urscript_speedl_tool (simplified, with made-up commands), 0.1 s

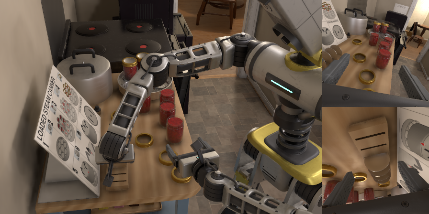R -136 795 805, -6 82 57, -100 0 -10, 83. L 78 713 788, -32 18 93, 94 0 33, 94. Base. Camera 891, 0 59 81, 100 -1 0

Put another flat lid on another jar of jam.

right: speedl(in_tool([0.004, 0.000, 0.011, 0.00, 0.00, 0.00]), a=5)
right: rq_move(62)
left: speedl(in_tool([0.000, 0.000, 0.000, 0.00, 0.00, 0.00]), a=5)
left: rq_move(38)
set_base([0.000, 0.000, 0.00])
